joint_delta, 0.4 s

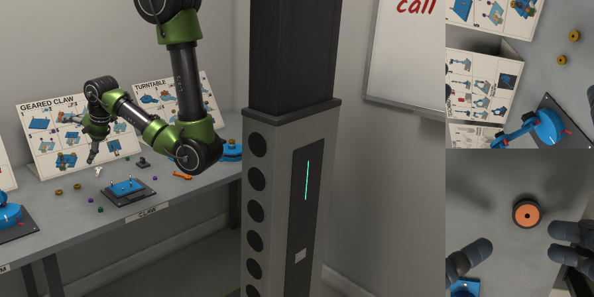R joints 55 -6 99 38 -80 108, 345 -482 37, 0 1 -100, -97 -26 0, 46, tips 0 -32 129, 12 31 131, -12 31 131. L joints 19 -16 133 1 -100 -4, 464 341 222, 80 21 -56, -54 -14 -83, 126, tips 0 75 145, 12 -74 147, -12 -74 147. Torso joints 675. Base. Camera -733 751 692, 70 -59 -39, -65 -76 -1

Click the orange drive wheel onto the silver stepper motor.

R520512474503499474501t500500500i500500500m500500500 B500500500
